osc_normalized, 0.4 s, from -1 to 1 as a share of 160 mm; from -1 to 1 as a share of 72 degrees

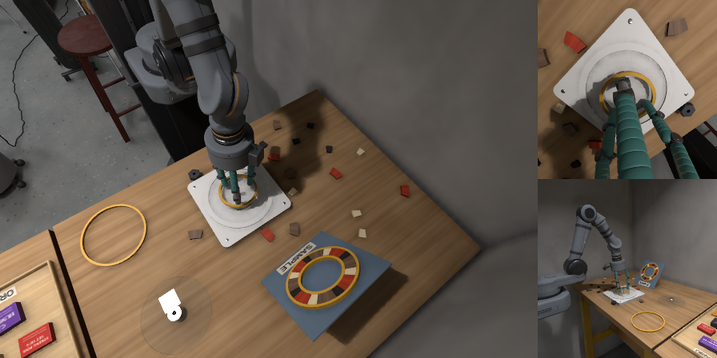R 499 -42 47, 12 -7 -99, 0 -100 7, 68. Base. Camera 785 -159 681, -37 28 -89, 57 82 2

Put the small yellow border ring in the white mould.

[0.002, -0.001, -0.014, -0.003, -0.004, -0.001, -0.06, 0.000, 0.000, 0.000]
